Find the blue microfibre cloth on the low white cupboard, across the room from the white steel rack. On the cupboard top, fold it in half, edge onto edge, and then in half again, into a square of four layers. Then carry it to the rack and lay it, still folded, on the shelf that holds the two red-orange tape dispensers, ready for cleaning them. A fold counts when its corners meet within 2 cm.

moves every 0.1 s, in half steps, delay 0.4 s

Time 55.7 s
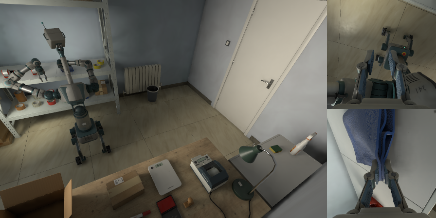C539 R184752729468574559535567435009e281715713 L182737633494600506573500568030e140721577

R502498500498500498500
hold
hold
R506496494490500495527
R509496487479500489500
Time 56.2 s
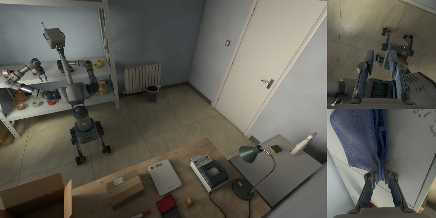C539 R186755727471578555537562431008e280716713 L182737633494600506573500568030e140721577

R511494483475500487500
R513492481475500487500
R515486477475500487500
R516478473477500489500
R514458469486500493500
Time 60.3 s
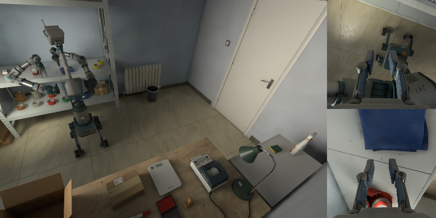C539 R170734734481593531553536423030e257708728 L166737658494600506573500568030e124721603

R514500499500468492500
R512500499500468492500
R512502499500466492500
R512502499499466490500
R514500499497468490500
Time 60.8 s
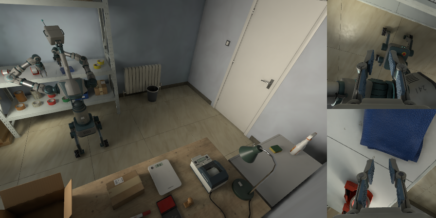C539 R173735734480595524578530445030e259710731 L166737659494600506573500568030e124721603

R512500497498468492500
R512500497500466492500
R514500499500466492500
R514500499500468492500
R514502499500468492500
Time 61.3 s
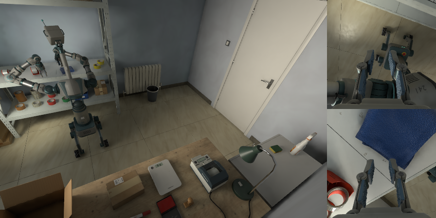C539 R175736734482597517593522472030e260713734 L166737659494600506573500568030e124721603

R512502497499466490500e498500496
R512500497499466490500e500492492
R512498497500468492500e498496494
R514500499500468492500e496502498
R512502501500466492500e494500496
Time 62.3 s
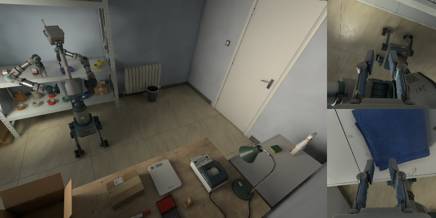C539 R181738734491599506594506535030e261713734 L166737659494600506573500568030e124721603

hold
hold
R504498500
R502502502
R493514514
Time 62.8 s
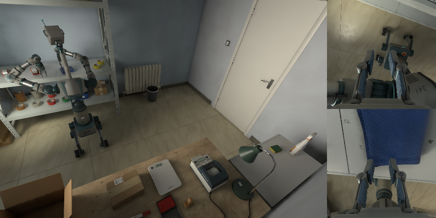C539 R183739734497600504581500559030e261710733 L166737659494600506573500568030e124721603

R482530527
R478540533
R480538531
R487536519
R495534510
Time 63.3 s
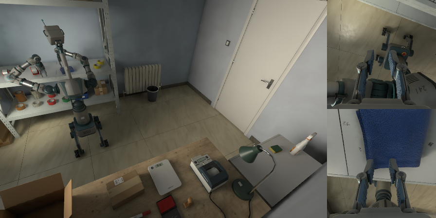C539 R182740735497600504581500559030e260711733 L167737658494600506573500568030e124721603

R500530504
R502524500
R504512498
hold
hold
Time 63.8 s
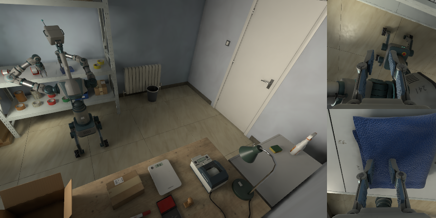C539 R177752742497600504581500559030e256718735 L166737659494600506573500568030e124721603

hold
R506500502500500500490
R512500505500500500490
R514498507500500500490
R512498507500500502490
R508498504500500500490
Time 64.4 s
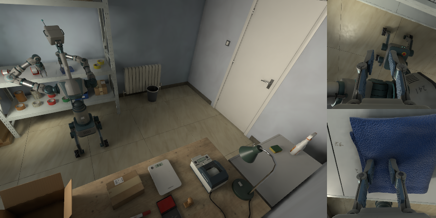C539 R177755742497600504581500559030e257719736 L166737659494600506573500568030e124721603

R506498502500500500493
R504500500500500500494
hold
hold
R508480502
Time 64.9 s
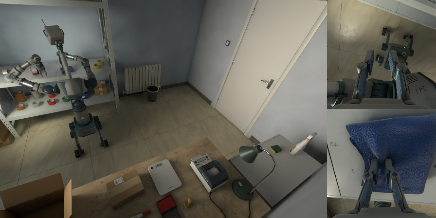C539 R179755744497600504581500559012e259719738 L167737659494600506573500568030e124721603

R516462503500498500500
R518454503500496500500
R518456503500496500500
R512472501
hold
hold
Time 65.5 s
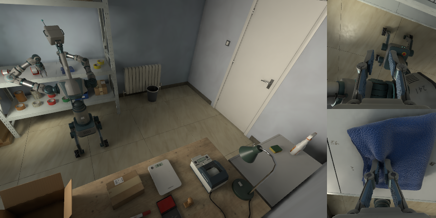C539 R181751744497600504580500560008e260718738 L166737659494600506573500568030e124721603

hold
hold
hold
hold
R509498487502494500500
R515500477502490500500
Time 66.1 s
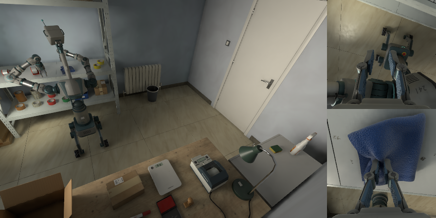C539 R183746745497600504579500561008e261716737 L166737659494600506573500568030e124721603

R509506475
R497516480
R489522483
R487520485498500500500
R493510490
hold
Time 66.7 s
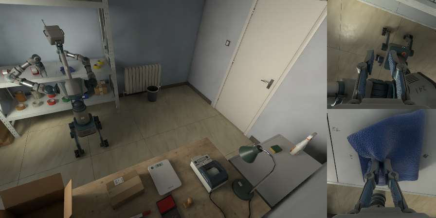C539 R184747741497600505577500564008e263715738 L167737658494600506573500568030e124721603

R504498498
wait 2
L504502542507500490470
L507508584515500479500
L506512598517500477500
L506510598519500477500e492516533
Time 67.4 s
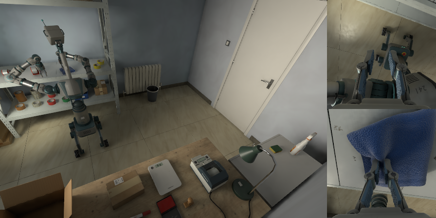C539 R181751738497600504577500564008e261717738 L166737659494600506573500568030e124721603

Re498498496 L506510598521500477500e492518529
L506510598521502477500e492520537
R504496500 L506508598521502477500e492520535
L506510598521500475500
L506510598521500475500
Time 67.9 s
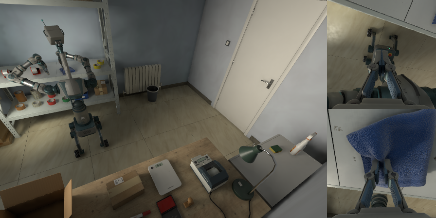C539 R181751738497600504577500564008e261718738 L167740678511598517572480567000e122724610

L506510600521500477500
L506508598521498477500
L507510590521498479500
L512522575515500485500e500524536
L519534559508500492500
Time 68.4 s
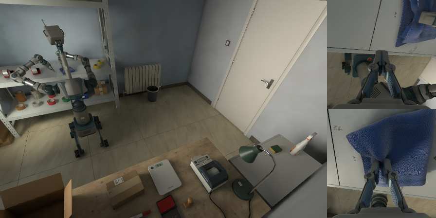C539 R181751738497600504577500564008e261716737 L168744705533589533564454561000e121729621

L521536545
L520534531
L515530517
L508524508
L504512504
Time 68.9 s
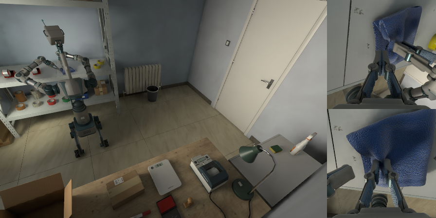C539 R181751738497600504577500564008e261716737 L170750728546577543556437554000e121734633

L504502500
hold
hold
R510488499
R518478495
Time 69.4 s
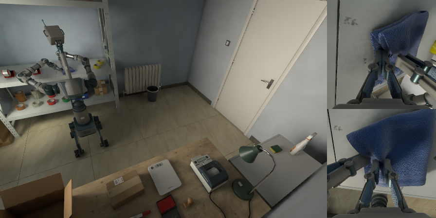C539 R181751738497600504577500564008e261716737 L173757733546577545555436553000e121737636

R521480489
R521492483
R511506485
R501516490
R498512494
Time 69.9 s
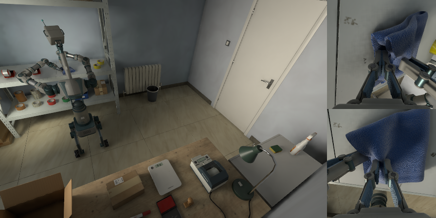C539 R183748738497600504577500564008e263715738 L173757733546577545555436553000e121737636

hold
hold
R504498500
R504498500500500500526
hold
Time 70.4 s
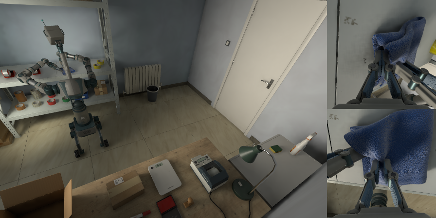C539 R185751735497600504577500564008e264716739 L173757733546577545555436553000e121737636

hold
hold
hold
R502498498 L504498500
R500498498 L502496498
R500498498 L496490492
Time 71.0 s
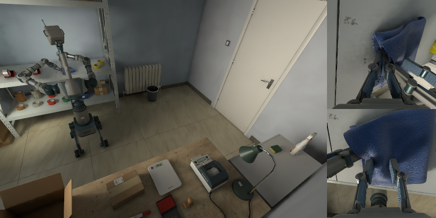C539 R185751735497600504577500564034e264716739 L173757733546577545555436553000e121737636

R500496496 L489486485
R496496492 L483484477
R493496488 L476482471
R491494486 L472478470
R491486486 L472472470e495496474
R493470490 L472464470500500500500e495494476
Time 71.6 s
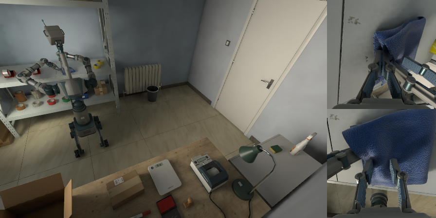C539 R184751735497600504577500564034e264716738 L172756732546577544555436554000e121737635

R500460494 L476460471e501490482
R502470498 L487472483e500496492
hold
hold
R504500500
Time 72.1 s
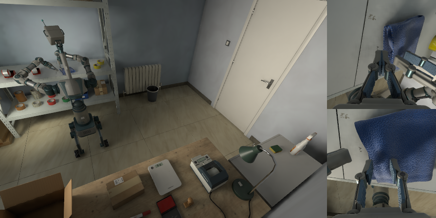C539 R181748732497600504577500564034e260714735 L163750723546576545555436553000e119737626

hold
hold
hold
L504496500
hold
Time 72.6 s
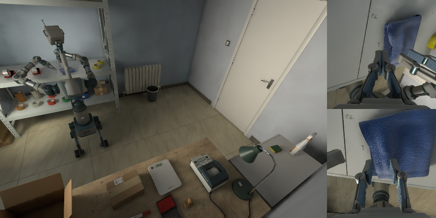C539 R181745732497600504577500564034e260713734 L161747721546577545555436553000e119736625

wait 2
R506480494 L503488476496508508540
R509464489 L503478450491516519540
R517462483500498502500 L502470436489518523540
R523470481 L502470436487518523540
R529480482500496500500 L500474438487518523525
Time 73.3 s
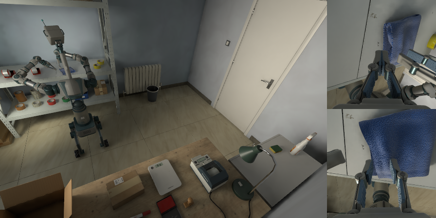C539 R181744731497600504577500564034e260713734 L161747721546577544556436553000e119736625

R535490480500494498500 L500474438487520523500e508476492
R541492478500494500500 L502472434487520525500
R541494476500494500500 L502470436487520525500
R539494478500496500500e525494509 L501472442487518521500
R533496482500496500500 L501476448487516519500
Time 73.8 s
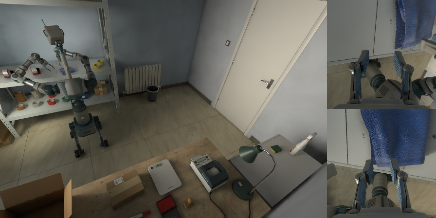C539 R185737728496600504576500566034e263709733 L161740706536588531574453548050e120730622

R519496489 L502486470
R508498496 L501494490
L500498498498500502500
hold
L504498502500500498500
